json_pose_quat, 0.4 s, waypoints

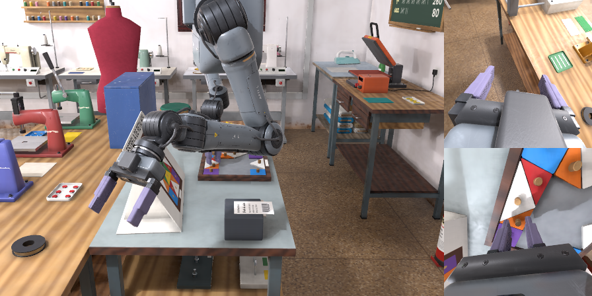R 12 -197 889, -1 0 -100, -92 -38 1, 30. L 306 563 1096, 49 59 -64, 77 -64 0, 94. Base. Camera 202 1301 1489, -14 -93 -34, -99 15 0
{"right": {"position": [0.012, -0.197, 0.889], "rotation": [0.001, 0.831, -0.556, -0.004], "gripper": 0.030}, "left": {"position": [0.306, 0.563, 1.096], "rotation": [0.178, -0.821, -0.384, -0.383], "gripper": 0.094}, "base": [0.000, 0.000, 0.000]}

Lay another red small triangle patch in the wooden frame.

{"right": {"position": [0.045, -0.336, 0.908]}}
